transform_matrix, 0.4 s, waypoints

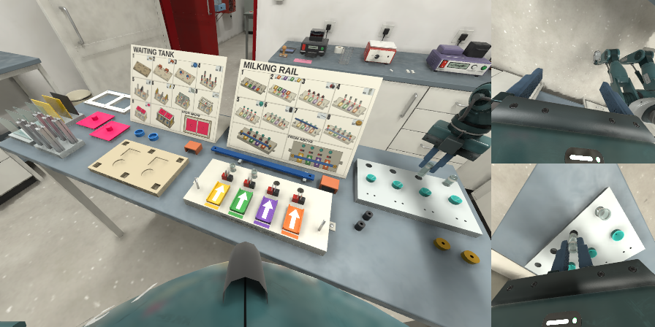R 493 -533 73, 0 0 -100, -79 -62 0, 16. L 217 472 206, 0 0 -100, -19 -98 0, 110. Base. Head 0 45. Camera 110 0 469, 70 0 -71, 0 -100 0
right matrix: 0.618 -0.786 0.000 0.493 -0.786 -0.618 0.001 -0.533 -0.001 -0.001 -1.000 0.073; gripper: 0.016
left matrix: 0.981 -0.192 -0.004 0.217 -0.192 -0.981 0.003 0.472 -0.004 -0.002 -1.000 0.206; gripper: 0.110
base: 0.000 0.000 0.000
head: -0.002 0.791

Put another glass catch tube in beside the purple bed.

right matrix: 0.618 -0.786 -0.004 0.492 -0.786 -0.618 0.001 -0.531 -0.003 0.003 -1.000 0.084; gripper: 0.011
left matrix: 0.980 -0.199 -0.001 0.218 -0.199 -0.980 0.003 0.471 -0.002 -0.002 -1.000 0.206
